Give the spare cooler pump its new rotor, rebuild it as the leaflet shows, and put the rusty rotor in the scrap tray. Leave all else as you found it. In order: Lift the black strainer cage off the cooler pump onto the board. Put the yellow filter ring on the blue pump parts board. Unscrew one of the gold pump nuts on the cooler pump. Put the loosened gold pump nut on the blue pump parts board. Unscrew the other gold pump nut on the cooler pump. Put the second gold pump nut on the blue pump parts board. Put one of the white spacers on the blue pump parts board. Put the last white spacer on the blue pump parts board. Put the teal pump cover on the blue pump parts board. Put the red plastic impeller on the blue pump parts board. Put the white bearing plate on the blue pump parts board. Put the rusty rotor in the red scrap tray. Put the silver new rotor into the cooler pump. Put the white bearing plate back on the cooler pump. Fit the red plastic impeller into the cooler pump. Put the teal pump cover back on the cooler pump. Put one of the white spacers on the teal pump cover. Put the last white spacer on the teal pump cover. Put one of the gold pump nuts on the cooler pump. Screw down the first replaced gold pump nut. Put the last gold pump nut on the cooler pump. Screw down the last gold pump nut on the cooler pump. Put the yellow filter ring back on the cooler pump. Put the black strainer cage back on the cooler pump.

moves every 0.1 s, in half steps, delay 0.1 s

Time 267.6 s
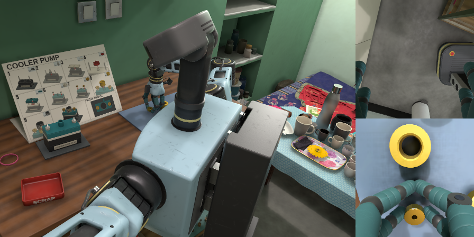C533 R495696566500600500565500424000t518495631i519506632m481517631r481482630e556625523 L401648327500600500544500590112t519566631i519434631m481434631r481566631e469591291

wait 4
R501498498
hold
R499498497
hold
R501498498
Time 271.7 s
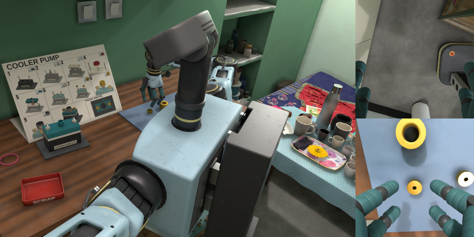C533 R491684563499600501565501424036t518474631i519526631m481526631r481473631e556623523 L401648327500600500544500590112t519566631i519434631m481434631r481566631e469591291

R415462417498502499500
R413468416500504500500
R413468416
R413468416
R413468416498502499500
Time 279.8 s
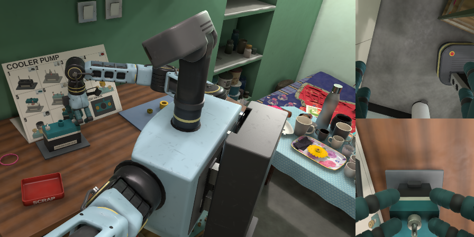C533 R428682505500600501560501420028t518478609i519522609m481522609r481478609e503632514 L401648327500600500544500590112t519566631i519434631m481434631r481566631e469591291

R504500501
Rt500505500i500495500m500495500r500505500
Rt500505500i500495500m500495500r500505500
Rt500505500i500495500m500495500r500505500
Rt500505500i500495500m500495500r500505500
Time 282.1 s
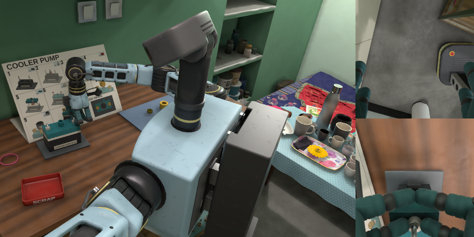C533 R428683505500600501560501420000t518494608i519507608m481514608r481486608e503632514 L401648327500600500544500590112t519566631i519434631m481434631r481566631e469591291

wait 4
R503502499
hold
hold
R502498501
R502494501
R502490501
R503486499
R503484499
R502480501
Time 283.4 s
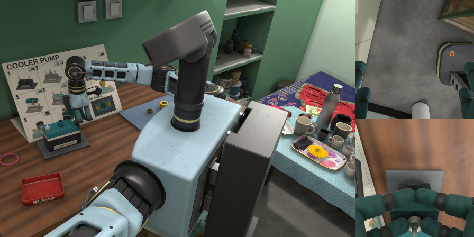C533 R428681505500600501560501420000t518494608i519507608m481514609r481486609e503632515 L401648327500600500544500590112t519566631i519434631m481434631r481566631e469591291

R502478501
R503478499
R503478499
R503480499
R502486501
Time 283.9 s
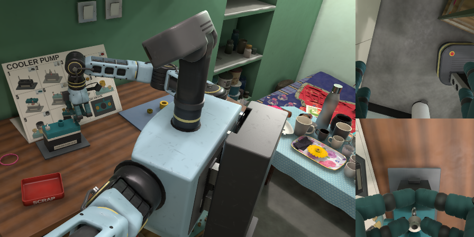C533 R428677505500600501560501420000t518494608i519507608m481514609r481486609e503630515 L401648327500600500544500590112t519566631i519434631m481434631r481566631e470591291

hold
hold
hold
R512492508
R523486519
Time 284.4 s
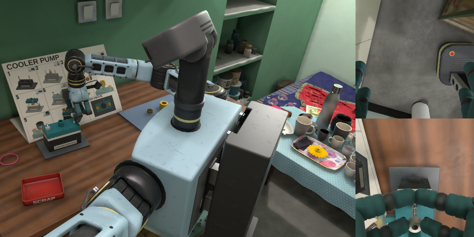C533 R428675505500600501560501420000t518494608i519507608m481514609r481486609e503630515 L401648327500600500544500590112t519566631i519434631m481434631r481566631e470591291

R541484534
R556490545500498500500
R567500556
R575508563500496500500
R579514566
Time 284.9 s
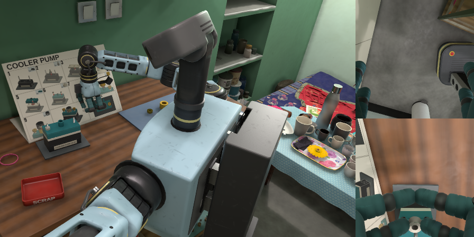C533 R438674514499600501561501421000t518494608i519507608m481514609r481487609e512629520 L401648327500600500544500590112t519566631i519434631m481434631r481566631e470591291

R579516566
R579516564500498500500
R579516564
R579516564499496497500
R579516564
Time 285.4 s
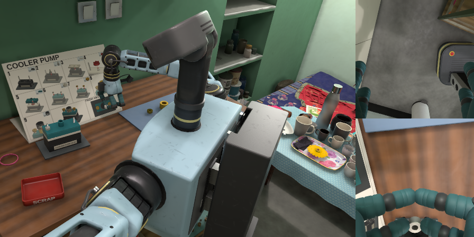C533 R456677528499600501563502422000t518494608i519507608m481514609r481487609e531629524 L401648327500600500544500590112t519566631i519434631m481434631r481566631e469591291

R579516564
R579518564500498500500
R579522564502496501500
R576532561
R566550553
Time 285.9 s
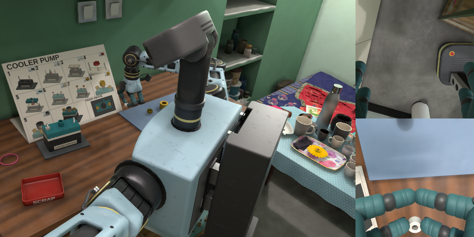C533 R473682543499600501565501424000t518494608i519507608m481514609r481487609e546627525 L401648327500600500544500590112t519566631i519434631m481434631r481566631e469591291

R555568543
R536576530
R522576516
R511564506
R506550500
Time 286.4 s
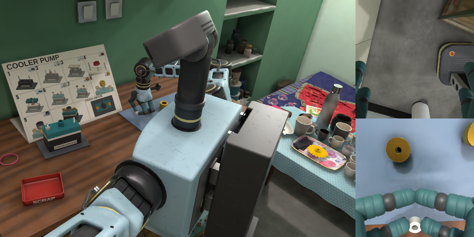C533 R482697550500600501565501424000t518494608i519507608m481514609r481487609e553627524 L401648327500600500544500590112t519566631i519434631m481434631r481566631e469591291

R504528499
R503512499
hold
hold
hold
hold
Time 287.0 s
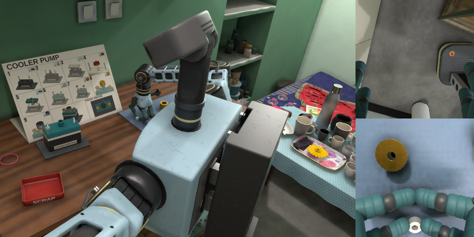C533 R483702550500600501565501424000t518494608i519507608m481514609r481487609e552629524 L401648327500600500544500590112t519566631i519434631m481434631r481566631e469591291

hold
R501498498
hold
hold
R500498500
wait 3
R501500498
R501502498
R501504498
R503504499
R503504499
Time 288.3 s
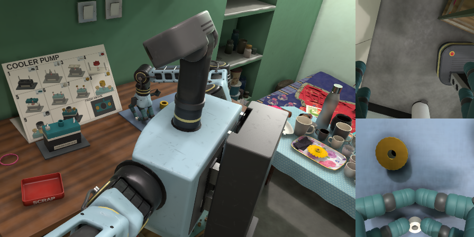C533 R482703550500600501565501424000t518494608i519507608m481514609r481487609e552629524 L401648327500600500544500590112t519566631i519434631m481434631r481566631e469591291

R503504499
R502506501
R502506501
R503498499
hold
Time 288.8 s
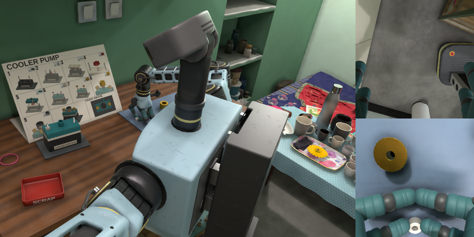C533 R483703550499600501565501424000t518494608i519507608m481513608r481487608e552629524 L401648327500600500544500590112t519566631i519434631m481434631r481566631e469591291

hold
hold
hold
hold
R500500500t500501499i500498498r500503498
Rt500495500i500504500m500501499r500499499
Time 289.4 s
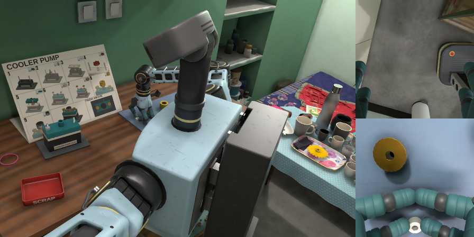C533 R483703550500600501565501424000t518494608i519507608m481513608r481487608e552629524 L401648327500600500544500590112t519566631i519434631m481434631r481566631e469591291

Rt500488501i500511501m500506500r500494500
Rt500485501i500515501m500508501r500491501
Rt500488501m500508501r500492501
Rt500491501i500509501m500505501
R502500501t500495500i500506500
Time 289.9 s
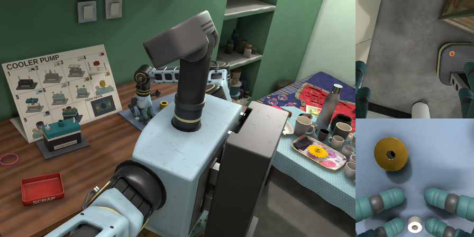C533 R482703550500600501565501424019t518482609i519517609m481519609r481481609e552629524 L401648327500600500544500590112t519566631i519434631m481434631r481566631e469591291

Rt500496500i500503500m500502500
hold
hold
R503494499t500502499i500497499m500497499r500503499
R503478499t500504498i500495498m500495498r500505498
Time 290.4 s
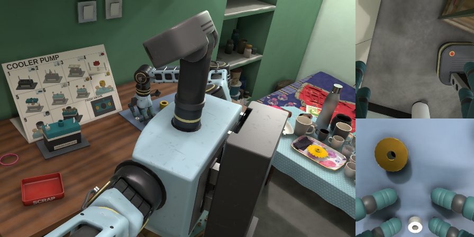C533 R483703550500600501565501424032t518475609i519524609m481523609r481478609e552629524 L401648327500600500544500590112t519566631i519434631m481434631r481566631e469591291

R499454497
R496430494t500501501i500500501m500501501r500498501
R483418481
R458420462
R434430441498502499500m500502501
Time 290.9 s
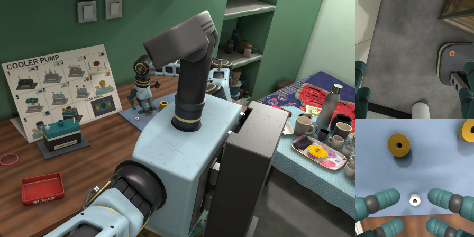C533 R481691549499600502565502424027t518478609i519521609m481521609r481479609e553627524 L401648327500600500544500590112t519566631i519434631m481434631r481566631e469591291

R419444429
R413452423498502499500i500501500
R413458423500504500500
R414460421
R414460421500504500500
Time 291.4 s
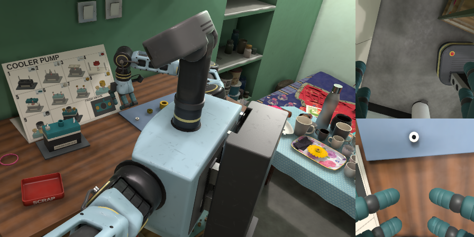C533 R462679533500600501563501422028t518478609i519522609m481522609r481478609e540629525 L401648327500600500544500590112t519566631i519434631m481434631r481566631e469591291

R414458421
R414458421e405494481
R412460418499502502500
R410466419499504502500
R407472422
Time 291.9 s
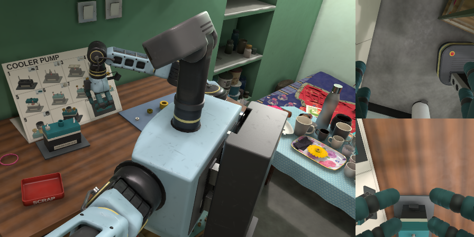C533 R444671517500600501562501421028t518478609i519522609m481522609r481478609e519629522 L401648327500600500544500590112t519566631i519434631m481434631r481566631e469591291

R402482423
R402490423
R401496425
R403498425
R401500425
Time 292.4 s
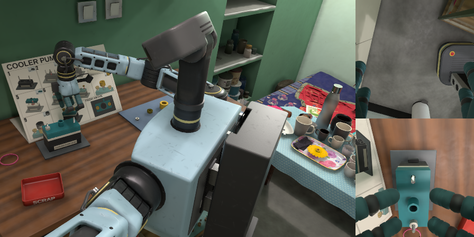C533 R419667498501600500561500420028t518478609i519522609m481522609r481478609e495627510 L401648327500600500544500590112t519566631i519434631m481434631r481566631e470591291

R408508431
R423526441
R444544459
R471552479
R491546495
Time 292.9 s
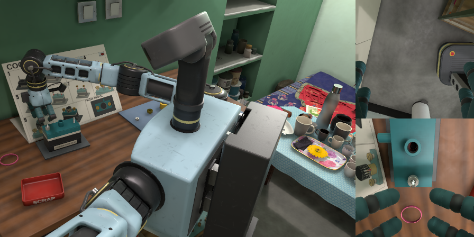C533 R401672485501600500561500420029t518478609i519522609m481522609r481478609e478624488 L401648327500600500544500590112t519566631i519434631m481434631r481566631e470591291

R501530503
hold
hold
hold
hold
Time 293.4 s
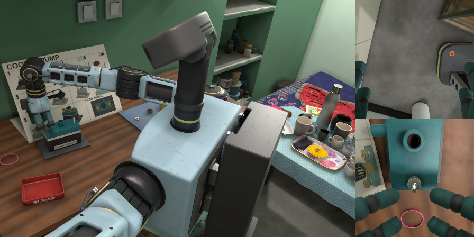C533 R400677485500600501561501420029t518478609i519522609m481522609r481478609e477626486 L401648327500600500544500590112t519566631i519434631m481434631r481566631e470591291

hold
hold
R506498502
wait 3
R504504501
R504510501
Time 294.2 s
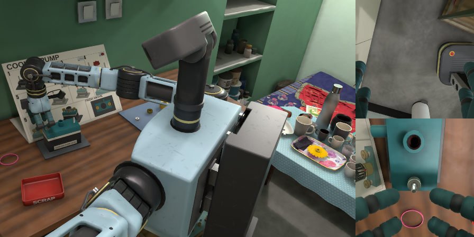C533 R401677485500600501561501421029t518478609i519522609m481522609r481478609e477626487 L401648327500600500544500590112t519566631i519434631m481434631r481566631e470591291

R504516501
R504518501
R504518501
R504514501
R504508499
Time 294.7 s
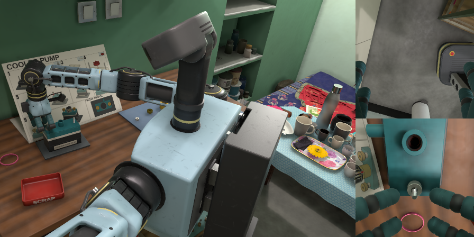C533 R401680485500600501561501421029t518478609i519522609m481522609r481478609e477628487 L401648327500600500544500590112t519566631i519434631m481434631r481566631e470591291

R504504499
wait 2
R504498501
hold
R504500501
R504502501
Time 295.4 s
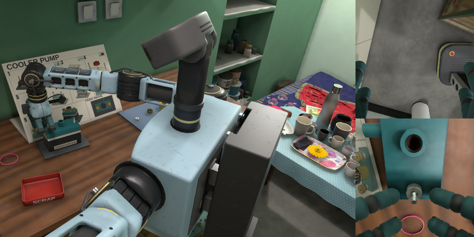C533 R401682485500600501561501421029t518478609i519522609m481522609r481478609e478628487 L401648327500600500544500590112t519566631i519434631m481434631r481566631e470591291

R504504501
R504504501
R503504499
R503504499
R502506501
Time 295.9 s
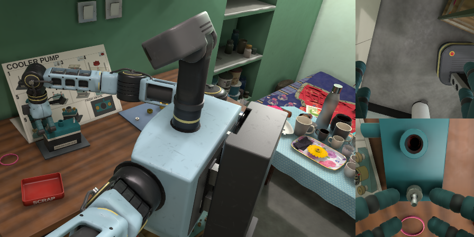C533 R401682485500600501561501420028t518478609i519522609m481522609r481478609e478629487 L401648327500600500544500590112t519566631i519434631m481434631r481566631e470591291

R504498501
hold
hold
hold
hold
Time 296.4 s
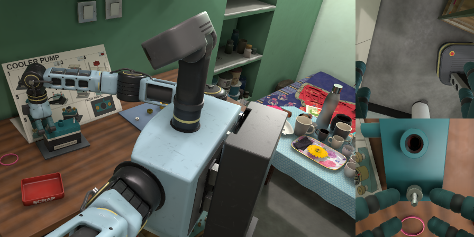C533 R401682485500600501561501421028t518478609i519522609m481522609r481478609e478629487 L401648327500600500544500590112t519566631i519434631m481434631r481566631e470592291

hold
Rt500505500i500495500m500495500r500505500
hold
Rt500505500i500495500m500495500r500505500
Rt500505500i500495500m500495500r500505500
Rt500505500i500495500m500495500r500505500
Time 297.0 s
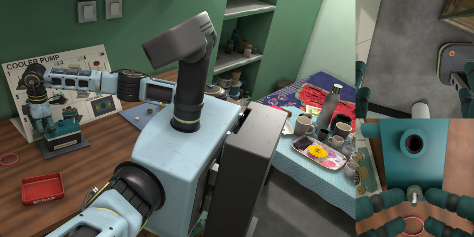C533 R401682485500600501561501421019t518483609i519518609m481517609r481483609e478629487 L401648327500600500544500590112t519566631i519434631m481434631r481566631e470591291

Rt500505500i500495500m500495500r500505500
Rt500500499i500500501m500495500r500505500
Rt500499500i500501500m500495500r500505500
Rm500495500r500505500
R502502501m500495500r500505500
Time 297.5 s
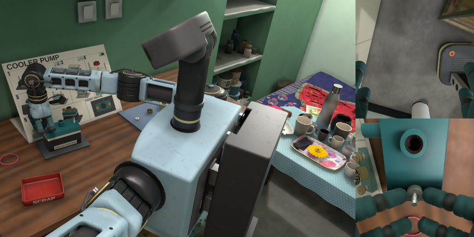C533 R401682485500600501561501421015t518485609i519516610m481510609r481490609e478629487 L401648327500600500544500590112t519566631i519434631m481434631r481566631e470591291

Rm500495500r500505500
Rt500502499i500498499m500499499r500501499
Rt500503498i500495497m500498497r500502497
hold
Rt500503499i500495498m500497498r500503498
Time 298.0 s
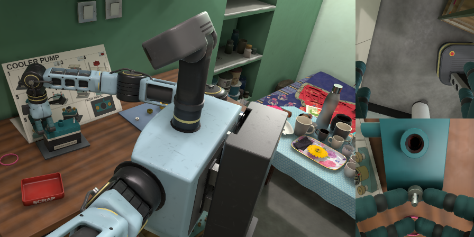C533 R401683485500600501561501421013t518486609i519515608m481507608r481493608e477629487 L401648327500600500544500590112t519566631i519434631m481434631r481566631e470591291

R504498499
hold
R504500499
hold
R504502501
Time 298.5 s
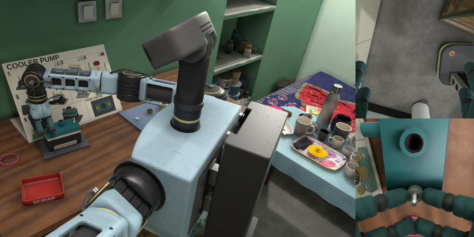C533 R401683485500600501561501421012t518487609i519514609m481506608r481493608e478629487 L401648327500600500544500590112t519566631i519434631m481434631r481566631e470591291

hold
R504500501
hold
hold
hold
hold
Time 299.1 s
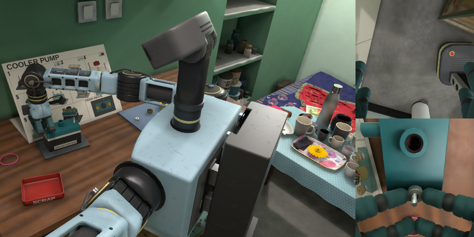C533 R401683485500600501561501421011t518487609i519514609m481506608r481493608e478629487 L401648327500600500544500590112t519566631i519434631m481434631r481566631e470591291

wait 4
R504498501
R504494501
R504490501
R502486501
R504482499
R504480499
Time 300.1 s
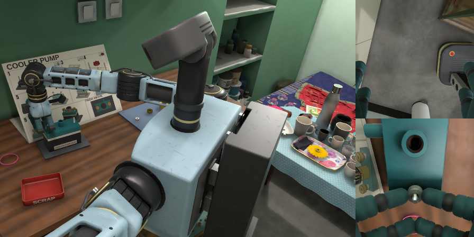C533 R401681485499600501561501420012t518487609i519514609m481506608r481493608e478628487 L401648327500600500544500590112t519566631i519434631m481434631r481566631e470591291

R504480501
R504478501
R502478501
R503478499
hold
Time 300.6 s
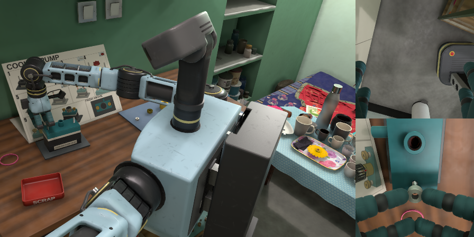C533 R401676485499600501561501420011t518487609i519514609m481506608r481493608e477626487 L401648327500600500544500590112t519566631i519434631m481434631r481566631e470591291

R504492499
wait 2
R504500501
R504496501
R504482501
R509468503
